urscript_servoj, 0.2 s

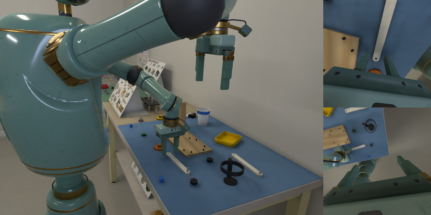R joints 129 60 -105 113 153 -120 94, 392 -286 369, 0 0 -100, 0 -100 0, 110. L joints 70 5 -98 83 95 -94 24, 394 -35 24, 0 0 -100, -100 -6 0, 42. Torso joints 413. Base. Camera 23 -808 486, 37 88 -30, 92 -39 2
servoj([2.2472, 1.0395, -1.8286, 1.9787, 2.6719, -2.1023, 1.6441]) # right
rq_move(0) # right
servoj([1.2266, 0.0857, -1.7056, 1.4555, 1.6617, -1.6328, 0.4152]) # left
rq_move(158) # left
set_torso([0.413])
set_base([0.000, 0.000, 0.0000])

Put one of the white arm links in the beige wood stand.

servoj([1.2072, 0.0814, -1.7093, 1.4342, 1.6361, -1.6129, 0.3970]) # left
set_base([0.000, 0.000, -0.0001])
